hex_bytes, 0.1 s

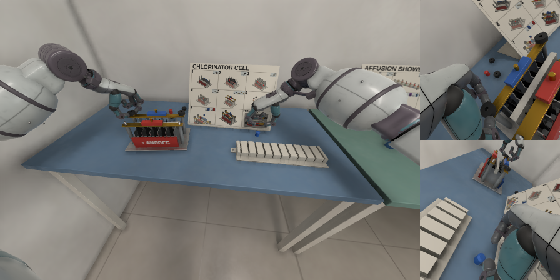R 228 367 532, 0 100 0, -98 0 17, 19, tips 25 31 133, 25 86 135, 9 54 93. L -339 313 534, 0 100 0, -45 0 -89, 12, tips 24 -35 134, 27 -79 135, 9 -56 86. Camera 423, 0 65 76, 100 0 0

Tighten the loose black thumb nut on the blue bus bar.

800800800800800800D70800800800800800800800800800800800800800800800FFF7E87F680281680C801800800800
